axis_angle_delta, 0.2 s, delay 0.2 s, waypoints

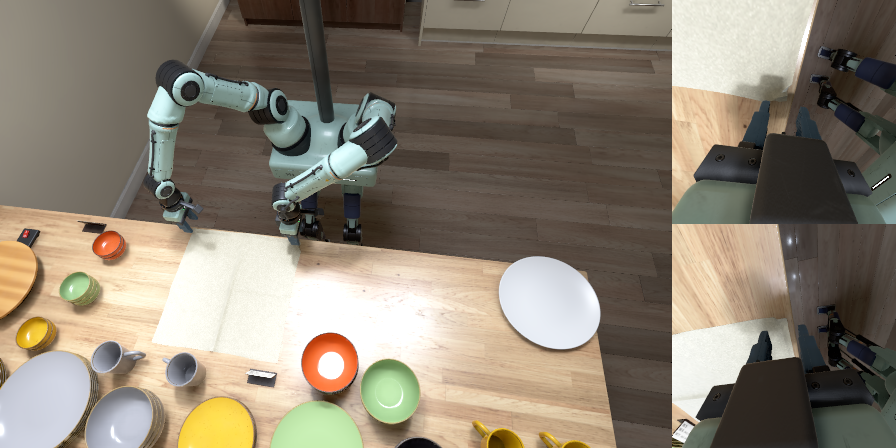R 313 -410 58, 0 0 -100, -100 0 0, 40. L 313 -42 56, 1 0 -100, -100 0 -1, 40. Camera 842 243 1143, -47 -13 -87, -16 99 -6

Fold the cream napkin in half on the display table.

right position: 0.0 -1.0 -4.1; rotation: -0.09 0.45 0.89 0.2; gripper: 2.3
left position: 0.3 -0.5 -3.9; rotation: 0.18 0.46 0.87 0.2; gripper: 2.3
